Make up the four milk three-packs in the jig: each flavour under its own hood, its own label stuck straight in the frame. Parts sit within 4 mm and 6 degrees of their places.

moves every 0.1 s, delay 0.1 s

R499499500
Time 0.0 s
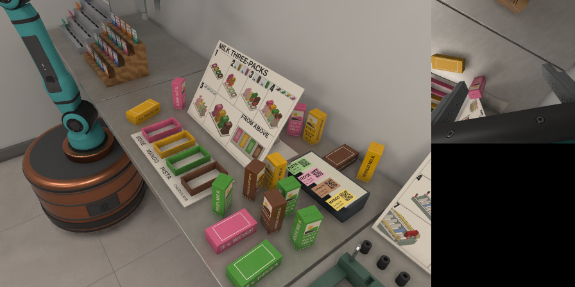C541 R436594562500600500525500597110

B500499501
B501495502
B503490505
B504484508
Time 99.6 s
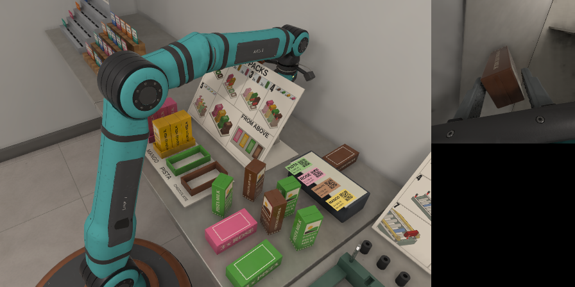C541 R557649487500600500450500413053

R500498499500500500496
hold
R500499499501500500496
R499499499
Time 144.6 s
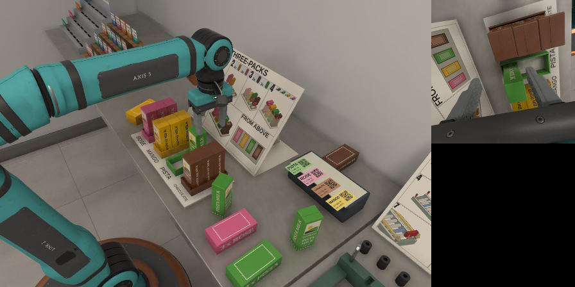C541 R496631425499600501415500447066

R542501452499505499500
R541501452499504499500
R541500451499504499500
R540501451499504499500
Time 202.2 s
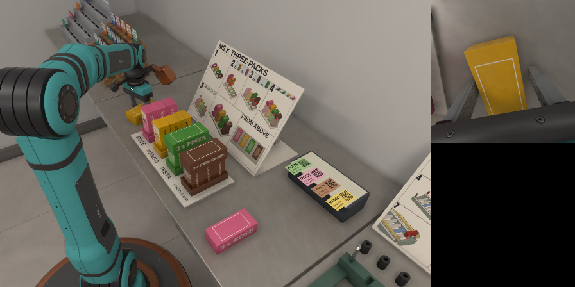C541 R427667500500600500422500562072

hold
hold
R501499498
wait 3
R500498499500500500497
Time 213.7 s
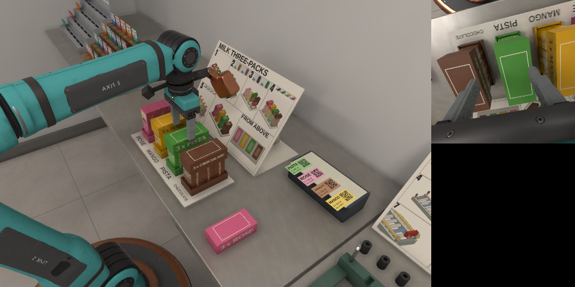C541 R477631422499600501444499583072

R529503442
R529503442
R530502443
R530502442499501500500
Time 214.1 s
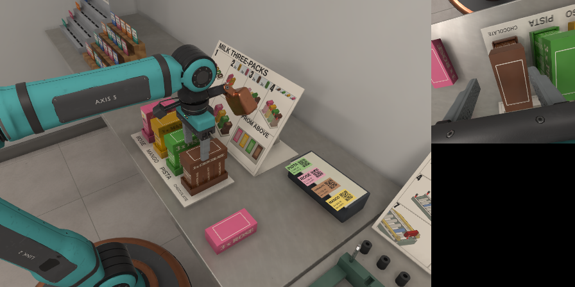C541 R487632403500600501445499583072

R531501442
R530501441
R530503442
R528511444499500499500
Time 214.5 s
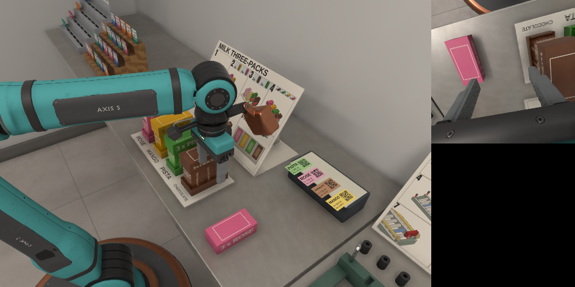C541 R497633384499600501445499584072

R525522450
R517536461
R510546473
R504550484
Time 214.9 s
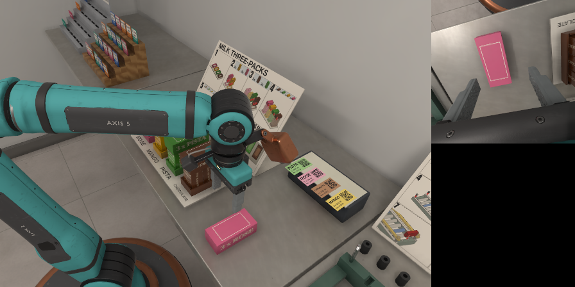C541 R505641369499600501445499584072

R502548490
R500542495
R500537497
R499531498
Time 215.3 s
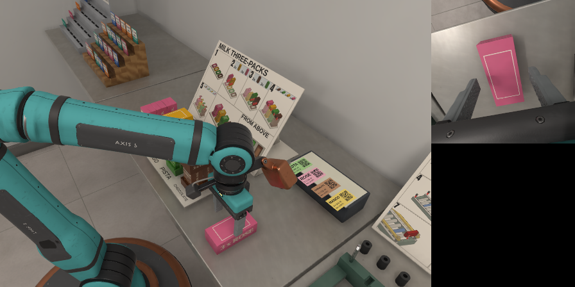C541 R506657365499600500445499584072

R499526499
R500520499
R500515500
hold
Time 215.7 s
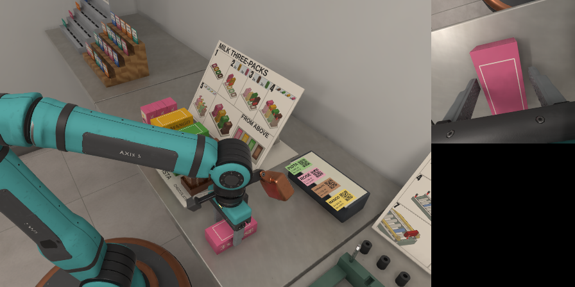C541 R506666365500600500445500584072

R499503500
hold
hold
R499499499500501500497
hold
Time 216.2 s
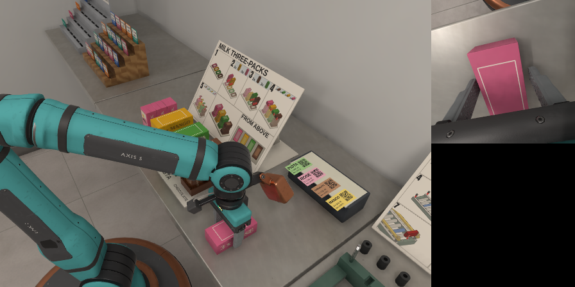C541 R506667365500600500445500584072

R499499499500500500497
hold
R499499500500500500497
hold
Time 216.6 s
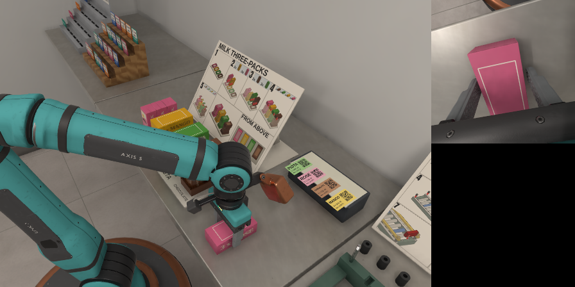C541 R506667365500600500446500584066

R500499500500500500497
hold
R500499499500500500497
hold
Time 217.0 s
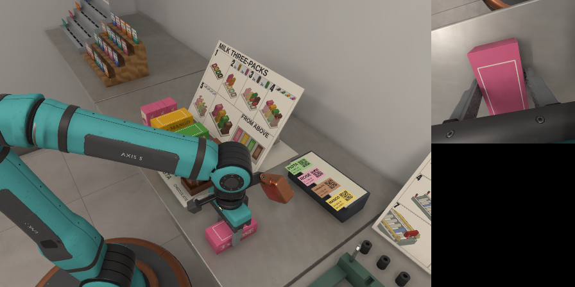C541 R506667365500600500446500584060

R499500499500500500497
R499500500
R499499500500500500497
hold
hold
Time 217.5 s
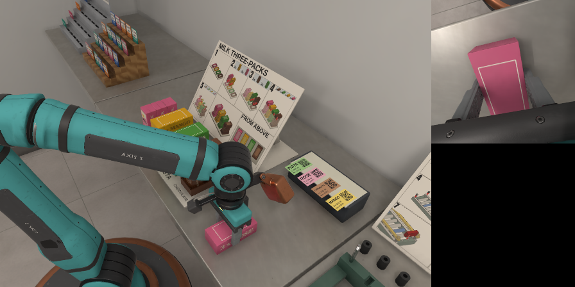C541 R506667365499600500446500584055

hold
R499492500
R498483501
R497472502
R496464502
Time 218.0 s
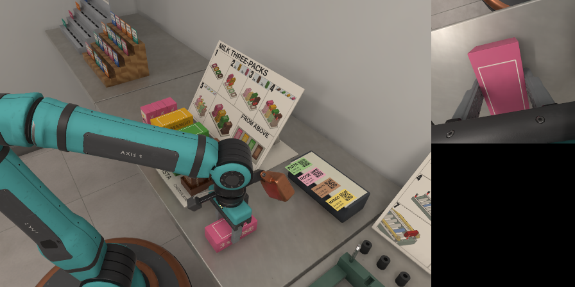C541 R506664365499600500446500584055

R496455503
R495449504
R495443506
R495440507
